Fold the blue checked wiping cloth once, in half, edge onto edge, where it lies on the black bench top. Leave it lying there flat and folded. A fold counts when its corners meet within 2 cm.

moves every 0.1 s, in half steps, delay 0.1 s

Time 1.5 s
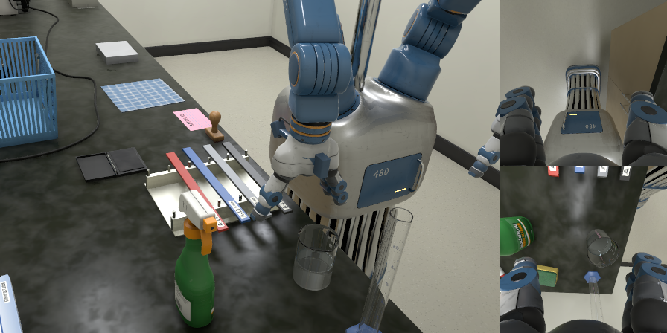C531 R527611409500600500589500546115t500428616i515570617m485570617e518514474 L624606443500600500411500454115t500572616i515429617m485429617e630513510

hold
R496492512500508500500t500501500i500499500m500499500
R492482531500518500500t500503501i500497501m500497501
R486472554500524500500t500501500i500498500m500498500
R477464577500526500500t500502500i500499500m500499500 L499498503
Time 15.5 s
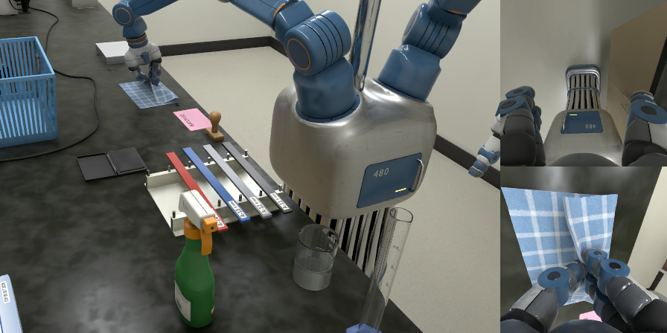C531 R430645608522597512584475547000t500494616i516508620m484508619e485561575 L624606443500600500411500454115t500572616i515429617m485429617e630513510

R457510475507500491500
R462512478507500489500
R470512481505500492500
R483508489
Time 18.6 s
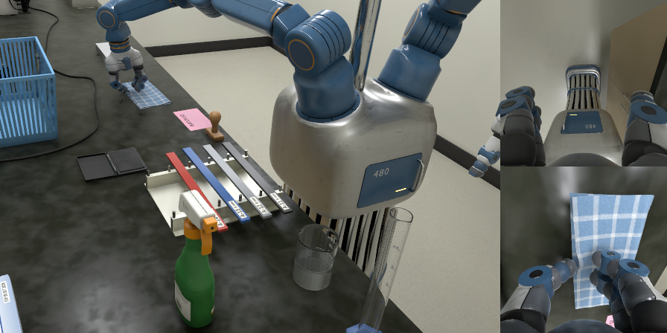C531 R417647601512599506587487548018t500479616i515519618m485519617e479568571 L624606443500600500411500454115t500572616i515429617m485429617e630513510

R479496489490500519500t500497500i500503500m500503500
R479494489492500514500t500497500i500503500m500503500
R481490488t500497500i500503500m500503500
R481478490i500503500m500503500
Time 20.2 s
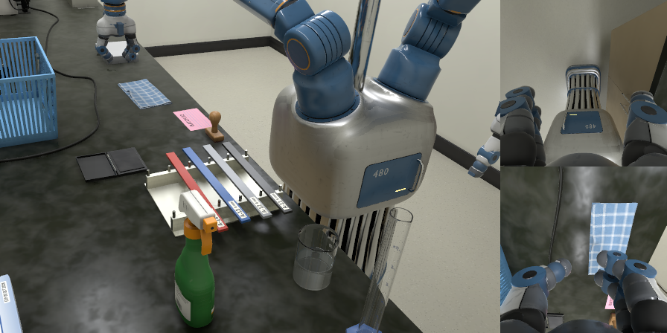C531 R412622597500600500587500549030t500473616i515525617m485525617e483554571 L624606443500600500411500454115t500572616i515429617m485429617e630513510

hold
hold
hold
hold
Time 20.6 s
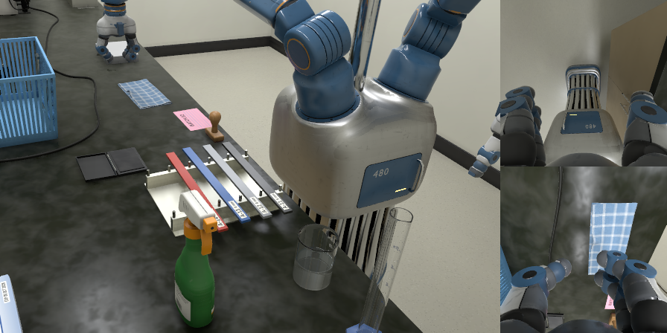C531 R412622597500600500587500549030t500473616i515525617m485525617e483554571 L624606443500600500411500454115t500572616i515429617m485429617e630513510

hold
hold
hold
hold
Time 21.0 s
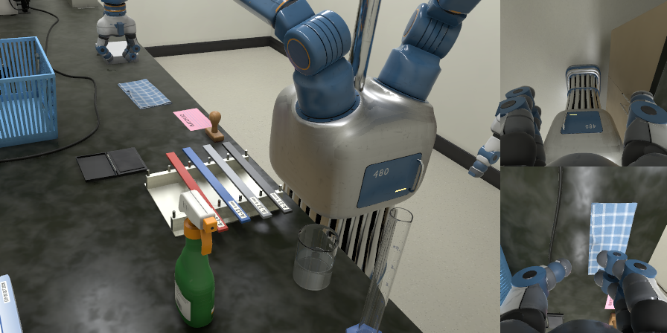C531 R412622597500600500587500549030t500473616i515525617m485525617e483554571 L624606443500600500411500454115t500572616i515429617m485429617e630513510

hold
hold
hold
hold
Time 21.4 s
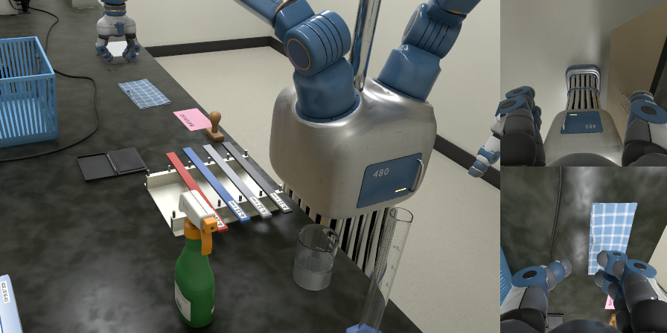C531 R412622597500600500587500549030t500473616i515525617m485525617e483554571 L624606443500600500411500454115t500572616i515429617m485429617e630513510

done
